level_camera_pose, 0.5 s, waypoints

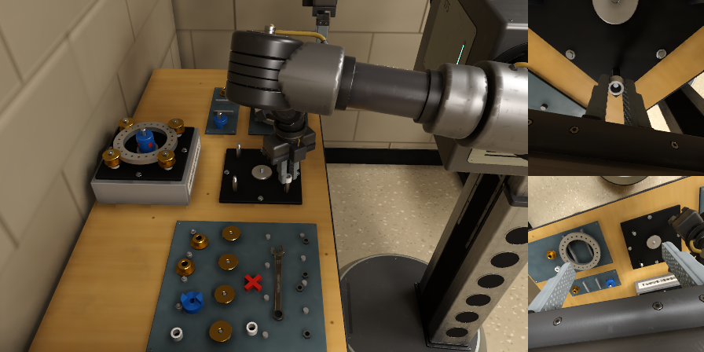R 126 413 890, 0 100 0, -10 0 -100, 110. L 57 671 723, 0 100 0, 87 0 50, 19. Base. Camera 727, 0 68 73, 100 0 0
R531603473500600500490500400110 L514668431500600500587500550019 B500500500

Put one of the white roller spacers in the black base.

L514671431500600500587500550000
